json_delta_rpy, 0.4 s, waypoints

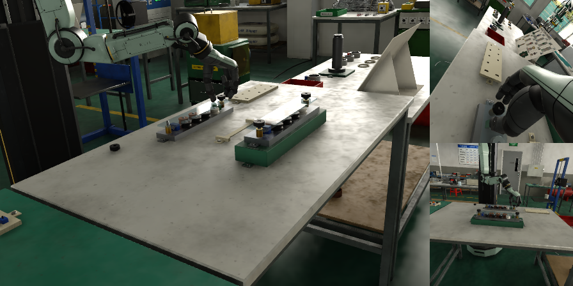R 370 396 60, 1 1 -100, 24 97 1, 40, tips 20 26 149, 30 85 150, 8 85 150, -13 48 80. Base. Camera 1269 -639 435, -63 69 -37, 76 65 -6

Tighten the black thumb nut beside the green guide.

{"arm": {"position": {"x": 0.2, "y": 0.8, "z": 0.1}, "rotation": {"roll": -0.2, "pitch": 0.3, "yaw": 32.8}, "grip": 0.34, "thumb": {"thumb_x": 0.0, "thumb_y": 0.9, "thumb_z": 0.0}, "index": {"index_x": 0.5, "index_y": 0.4, "index_z": -0.6}, "middle": {"middle_x": 0.0, "middle_y": -0.1, "middle_z": 0.0}, "ring": {"ring_x": 0.1, "ring_y": -0.2, "ring_z": -0.1}}, "base": {"forward": 0.1, "left": 0.0, "turn_left": 0.0}}
